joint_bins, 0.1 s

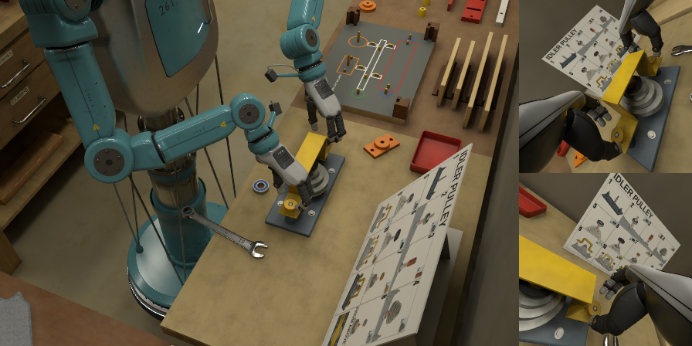R joints 17 21 -39 104 -6 -84 60, 444 -175 955, -1 0 -100, 94 -34 0, 41, tips 15 19 124, 24 75 125, 6 75 125. L joints 66 25 -103 97 25 -51 70, 443 35 957, 0 0 -100, -88 47 0, 41, tips 15 -19 125, 24 -75 125, 6 -75 125. Torso joints 488. Base. Camera 730 -896 1899, -30 60 -74, 91 40 -4

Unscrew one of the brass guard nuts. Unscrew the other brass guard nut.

127 128 127 124 127 132 130 110 128 128 128 128 128 128 128 128 128 125 126 128 123 125 131 128 109 128 128 128 128 128 128 128 128 128 128 128 128 128
